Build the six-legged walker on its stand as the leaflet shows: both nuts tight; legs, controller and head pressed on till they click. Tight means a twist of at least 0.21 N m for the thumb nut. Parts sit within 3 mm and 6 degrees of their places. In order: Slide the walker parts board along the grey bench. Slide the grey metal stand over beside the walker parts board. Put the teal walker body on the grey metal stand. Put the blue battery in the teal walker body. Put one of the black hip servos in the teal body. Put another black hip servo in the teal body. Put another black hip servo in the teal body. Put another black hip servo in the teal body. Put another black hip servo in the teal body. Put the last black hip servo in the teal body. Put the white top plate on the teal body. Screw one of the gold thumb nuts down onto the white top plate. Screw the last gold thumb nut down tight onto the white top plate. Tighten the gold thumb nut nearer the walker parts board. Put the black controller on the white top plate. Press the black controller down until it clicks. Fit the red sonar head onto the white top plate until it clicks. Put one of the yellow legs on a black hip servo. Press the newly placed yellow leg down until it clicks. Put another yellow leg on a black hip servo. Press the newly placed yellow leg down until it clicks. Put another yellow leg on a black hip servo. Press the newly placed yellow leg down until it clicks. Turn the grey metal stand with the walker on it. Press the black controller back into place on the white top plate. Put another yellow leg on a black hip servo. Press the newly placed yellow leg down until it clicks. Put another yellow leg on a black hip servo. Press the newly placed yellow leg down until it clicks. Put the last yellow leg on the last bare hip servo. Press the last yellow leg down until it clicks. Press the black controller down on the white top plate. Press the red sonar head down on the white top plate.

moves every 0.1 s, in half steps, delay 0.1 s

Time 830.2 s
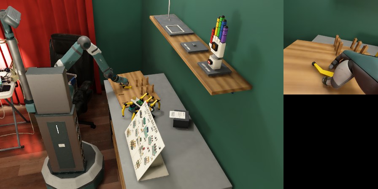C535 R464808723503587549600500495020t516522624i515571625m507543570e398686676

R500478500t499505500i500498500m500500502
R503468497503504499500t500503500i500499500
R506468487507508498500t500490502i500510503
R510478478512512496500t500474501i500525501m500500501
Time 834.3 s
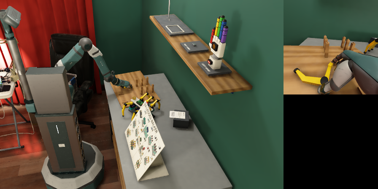C535 R471808713513583555598497481053t516500624i515593626m507543574e402687671

Ri501485501m500500497
Rt500516500m500500497
Rm500500497
Rm500500497
Rm500500497
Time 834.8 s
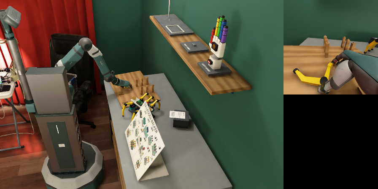C535 R470808713512583555598498481051t516501625i515591627m507543569e402687671

Ri501485500m500500497
Rt500517500i501484500m500500497
R501498498
R501492498t500518500m500501498
R501482498
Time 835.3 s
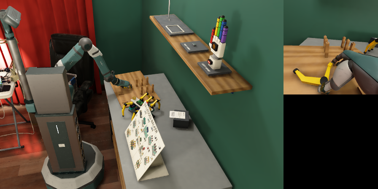C535 R471808713512583555598498481051t516502625i515591626m507543565e402687671

R501474498
R500472500
R500474500
R500480500
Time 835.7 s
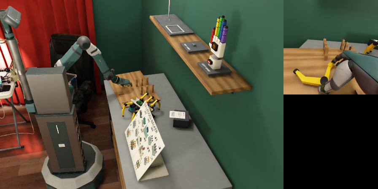C535 R471803713513583555598497481051t516502625i515591626m507544564e399684670

hold
hold
hold
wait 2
R500480500
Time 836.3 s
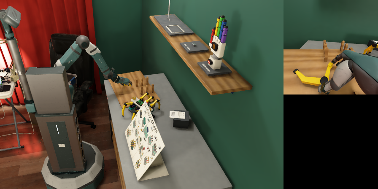C535 R471801713513583555598497481051t516502625i515591626m507544564e398682669

R500460500
R498452499494494498500
R498458499487488494500
R497470501482482492500
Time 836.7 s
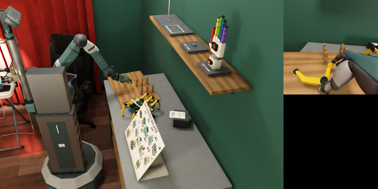C535 R471794713513584553598496483051t516502625i516591626m507544564e393678667

R496482501478478490500t502517500i500483500m500501499
R494486500477478488500
R494488498477478488500
R494486498477476488500
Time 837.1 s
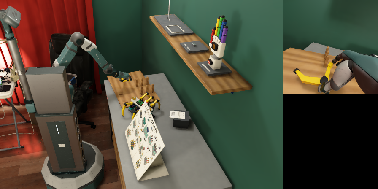C535 R470790712512590542599487499051t516502625i515591626m507545563e390675666

R494486500476476490500
R494488500476478490500
R494488500479478488500
R494488500477476488500
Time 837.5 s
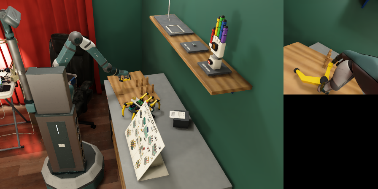C535 R469787711514595527596481519051t517502625i514591626m507545563e387673665

R494488500477476488500t499517500
R494488498477478488500
R494488498479478488500
R494488498477478488500
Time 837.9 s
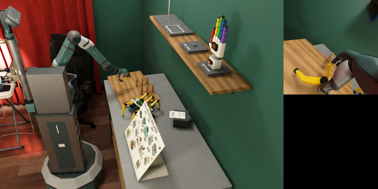C535 R468785710519597514589477539051t516502625i514591626m507545563e384671664

R494488500477476488500
R494488500477476488500
R492490499477476488500
R492490497479478488500
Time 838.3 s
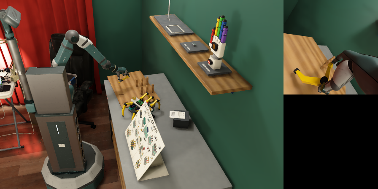C535 R467782709527596501579477557051t516502625i514591626m507545563e382670664

R492490497479478488500
R492490497477476488500
R494490498477476488500
R494490498477478488500
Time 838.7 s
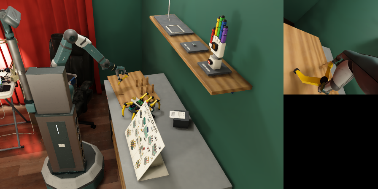C535 R465780708537593490565482573051t516502625i514591626m507545563e379668663

R492490497479478488500
R492490497479478487500
R492490497477476486500
R492490497477476488500
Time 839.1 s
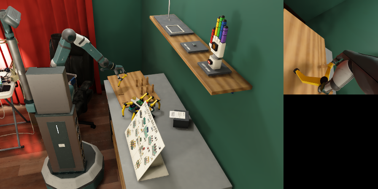C535 R465777708548586483551489586051t516502625i514591626m507545563e377667662

R492490497477478488500
R493490496477478486500
R493490496477478486500
R493490496477478488500
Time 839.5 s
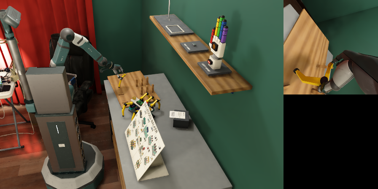C535 R463775707559577478534501594051t516502625i514591626m507545563e374666661

R493492496477478488500
R495492496479480487500
R495492496483482488500
R495494496486486491500
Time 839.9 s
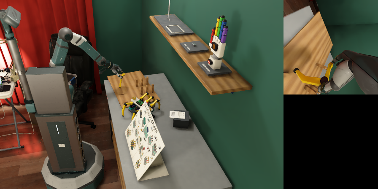C535 R462773706570567476519514597051t516502625i514591626m507545563e372665661

R497496497489490494500
hold
hold
hold
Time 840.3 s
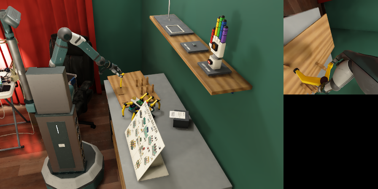C535 R462771705575561477513521597051t516502625i514591626m507545563e371664660

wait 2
R498494482500504500500
R496486461500508500500
R495478439500510500500
R494474424500514500500
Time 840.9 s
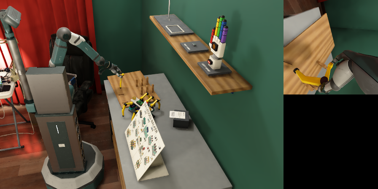C535 R462770701575562475515521597051t516502625i514591626m507545563e369663658

R496470414500518500500
R496468406500520500500
R498470402498520499500
R502470401498522499500
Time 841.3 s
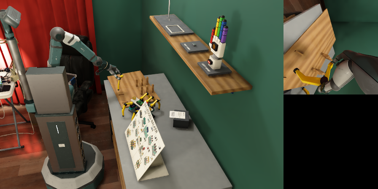C535 R460764684571562467527520594051t516502625i514591626m507545563e360660651

R509474399500524500500
R518478398499524502500
R524482398497524501500
R530484398498524499500
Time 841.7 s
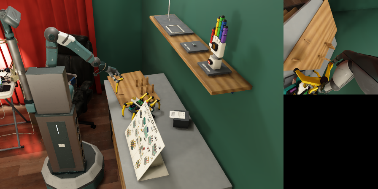C535 R461759664565562455541521589051t516502625i514591626m507545563e354659646

R532486399500524500500t500518500i502482500
R532486399500524500500
R531486396500524500500
R532488399498522499500
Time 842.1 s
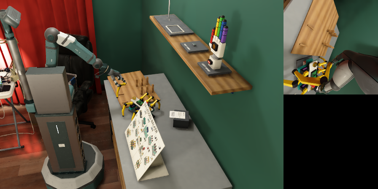C535 R467755643556562445556521580051t516502625i515590626m507545563e355659645

R540500406498520499500
R549516419500516500500
R553532438500512500500
R553540455498508499500
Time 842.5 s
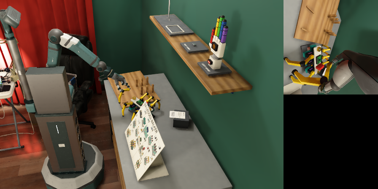C535 R475756625547562437567521571051t515502625i516590626m507545563e363660642

R550544464498506499500
R548548470
R535554478500502500500
R521558488500502500500
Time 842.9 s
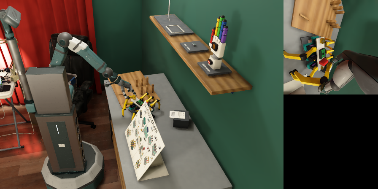C535 R486765617544562435570522568051t515502625i516590626m507545563e378665639

R508552494
R503548499
R499542502
R499536502
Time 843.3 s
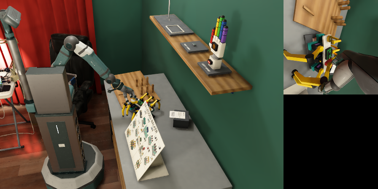C535 R488776615544562435571522567051t515502625i516590626m507545563e388670637

R499522502t501518500i500483500
hold
hold
hold
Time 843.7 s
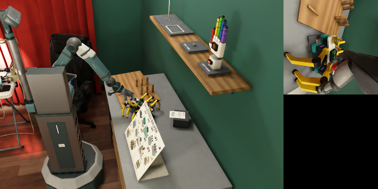C535 R488781615544562435571522568051t516502625i515590626m507545563e391673637

hold
R500504500501502496500
R499510497502504494500
R499514497504504495500
R501514498504504495500
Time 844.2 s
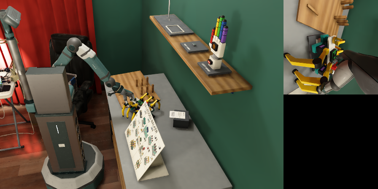C535 R488782615544561435572519567051t516502625i515590626m507545563e391673637

R500510500
R502506501
hold
R499500502
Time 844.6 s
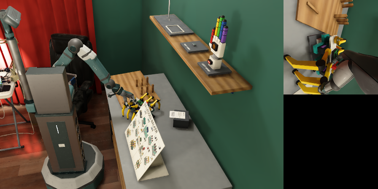C535 R489784615545562435573517566051t516502625i515590626m507545563e393674636

R497500503
R496500501
hold
R499502497
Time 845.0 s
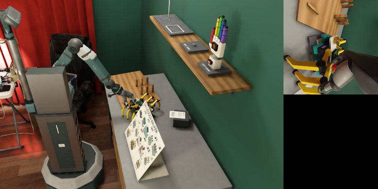C535 R488784615545562435573517566051t516502625i514590626m507545563e393674636

R501502498
R503500499
R503500499
R502500501
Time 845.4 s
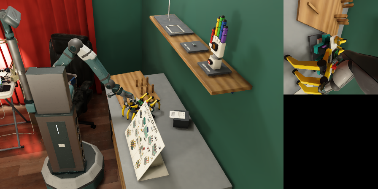C535 R488785614544562435573517566051t516502625i514590626m507545563e393674636

hold
R499502502
R499506502
R500508500
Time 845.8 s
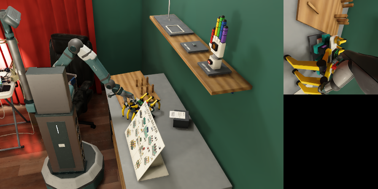C535 R488785615545562435573517566051t516502625i514590626m507545563e393674636

R500506500
hold
hold
hold
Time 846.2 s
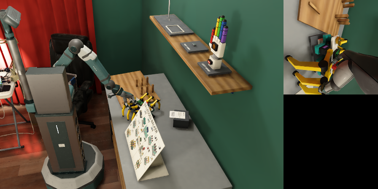C535 R488786615545561435573517566051t515502625i514590626m507545563e394675636

R500500500t501509500i500491500
R498498499t500499500i500499500
Rt500498500i500502500
Rt500498500
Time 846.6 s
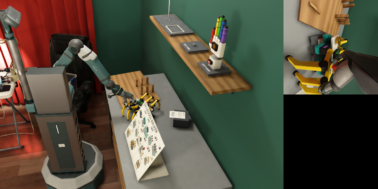C535 R488786614544562435573517566052t515501624i514591626m507545563e394675636

hold
hold
Rt500498500i500502500
hold
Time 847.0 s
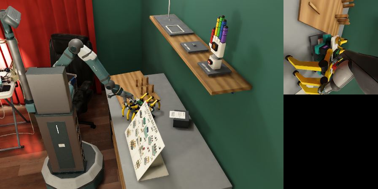C535 R488786614544562435573517566055t515499624i514593626m507545563e394675636

Rt500497500m500500501
Ri500502500m500499505
Ri501502500m500498507
Rt501499500i501502500m500498508
Rm500500506
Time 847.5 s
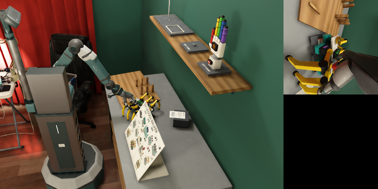C535 R488786614544562435573517566059t515496624i514597626m507544567e394675636

Rt500499500i500502500
hold
Ri501501499
R500496500i500499500
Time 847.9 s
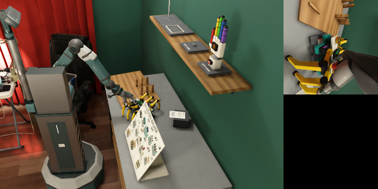C535 R488786614544561435573517566062t515495624i515599626m507544573e394675636

R498486499
R497472497i500502499
R495460496498500499500m500500501
R495458496502502501500t500505500i500503498
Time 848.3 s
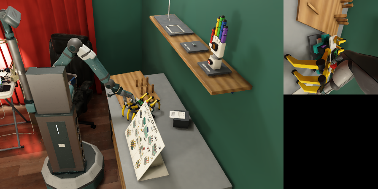C535 R488783614544561435573517566059t515495624i515594627m507544573e392673636

R499464496510508501500
R503474497516514501500t500504500
R506486500520516503500t500504500i500504498
R508494503524518504500t500504500i500504498
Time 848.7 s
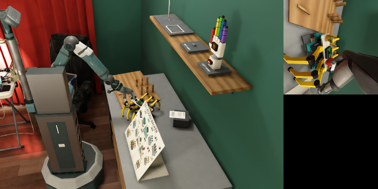C535 R487775614541566436577513563054t515500625i515593627m507544574e386670637

R508498503524520504500t500504500i500507498
R508498503525520502500t500504500i500509498
R508496503523520501500t500504500
R506496502522520503500t500504500
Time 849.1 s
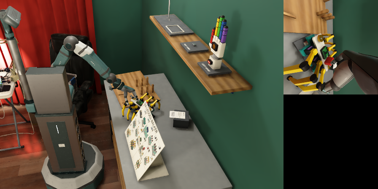C535 R488775614531577444585505553051t515504625i515596627m507544574e386670637

R508496503522520503500t500504500
R508496503522520503500t500504500
R508496503522520503500t500504500
R506496502522522503500t500503500
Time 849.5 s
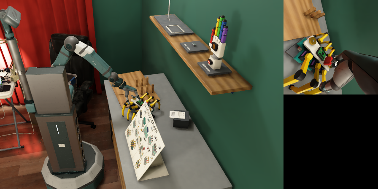C535 R490774615521586454592499540049t515509625i515601625m507544574e387670636

R506496502523522501500t500503500
R508498503520522503500t500503500
R508498501520522503500t500503500
R506498500520522503500
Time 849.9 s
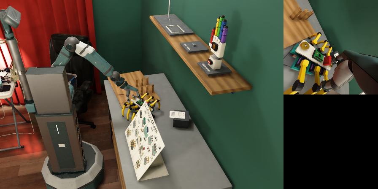C535 R491774616513593466597496524045t515512625i515601625m507544574e388671636

R506498502520522503500t500502500
R506498502520522503500t500497500
R508498503520524503500t500501500i500496501
R506498502520524503500t500499500i500499500
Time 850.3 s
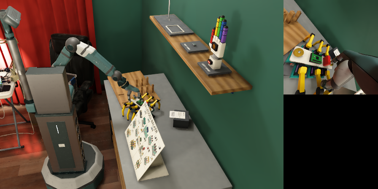C535 R492774617506598479600495507044t515514625i515601625m507544574e390672635

R506496500518522502500t500502500i500497500
R506500500518522502500t500502500i500500499
R506504502518522504500i500502499
R504510501514518503500t500502500i500504498
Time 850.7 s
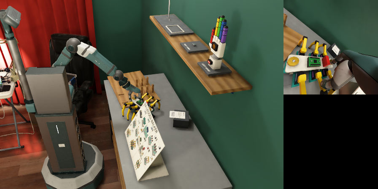C535 R493774618502600493599498489040t515514625i515593627m507544574e391673635

R500524500
R500528500502504501500t500502500i500509498
R500518500
Rt500502500
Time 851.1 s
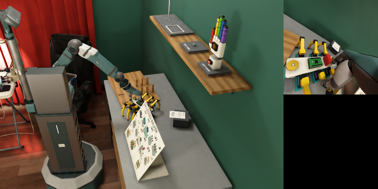C535 R493778618500600500598500481038t515516625i515595627m507544574e393675634

Rt500502500
Rt500502500
hold
Rt500501500
Rt500501500
hold
Rt500502499i500495501
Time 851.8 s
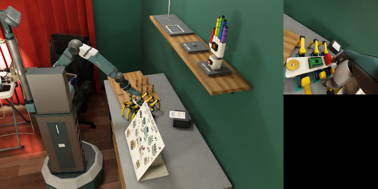C535 R493778618500600500598500480038t515519625i515601625m507544574e394675634

Rt500509498i500487503m500500497
Rt501515497i500482503
R500500500500500500500i501486501m500500497
Rt501509498i501489501m500500497
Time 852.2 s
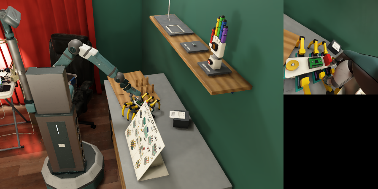C535 R494778618500600500598500480021t516530622i515589628m507544571e394675634

Rt501506499i501491499m500500497
Rt500505499i500494499m500500497
R500500500t498493503i499515497m500499505
Rt498493504i499508498
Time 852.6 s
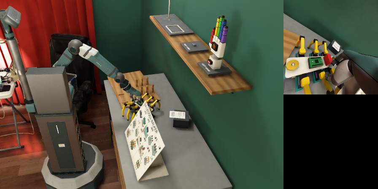C535 R494778618500600500598500480008t516537621i516577627m507544568e394675634

Rt499495503i499498499
Rt500501501i500500499
Rt500505500i500498500
Ri500497500
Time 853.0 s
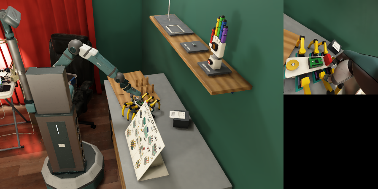C535 R494778618500600500598500480017t515532625i515583626m507543574e394675634

Rt500504500i500496500
Rt500504500i500496500
Rt500504500i500494500
Rt500504500
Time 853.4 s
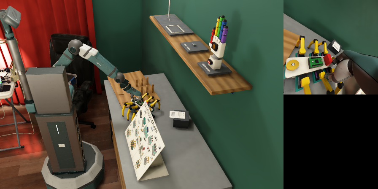C535 R494778618500600500598500480009t515537625i515579626m507543574e394675634

Rt500504500i500494500
Rt500504500i500493500
Ri500492500
Rt500502500i500492500
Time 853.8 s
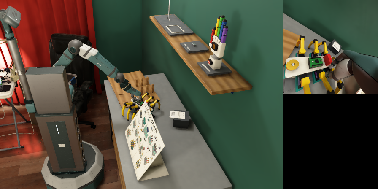C535 R494778618500600500598500480000t515542625i515571626m507543574e394675634

Ri501492499
Ri501492500
Ri501493500
Ri500494500
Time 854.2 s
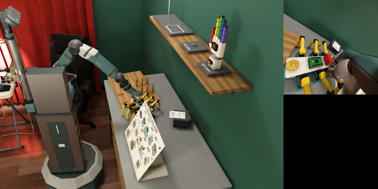C535 R494778618500600500598500480000t515543625i516561626m507543574e394675634

R500502500i501493500
R500506500i501493500
R500508500t500501499
Rt500509497i501490496m500500499
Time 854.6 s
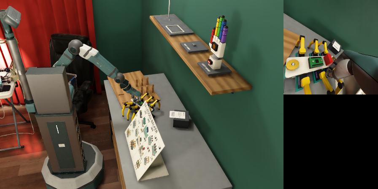C535 R494779618500600500598500480000t515542625i517555627m507543574e394675634

Rm500500497
Rt500505499i500497499
Rt500502499i500501500m500500497
R500502500t500502499m499500500
R500510500m500500502
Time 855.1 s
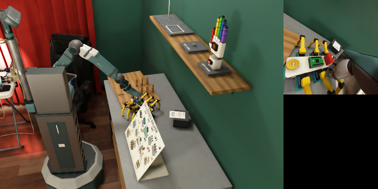C535 R494780618500600500598500480000t514540625i517551625m507543571e394675634

R499524497
R499528497m500500502
R499524497
R496518499
